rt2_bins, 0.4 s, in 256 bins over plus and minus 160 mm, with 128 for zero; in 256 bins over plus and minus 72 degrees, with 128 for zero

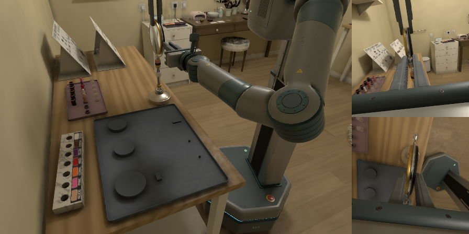R 536 -105 387, 0 0 -100, -95 -31 0, 20. L 493 13 323, 31 -95 0, -95 -31 0, 12. Base. Camera 562 920 614, -9 -81 -58, -99 11 0

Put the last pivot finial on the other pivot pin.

0 128 128 128 128 128 128 255 129 126 128 128 128 128 255 128 128 128
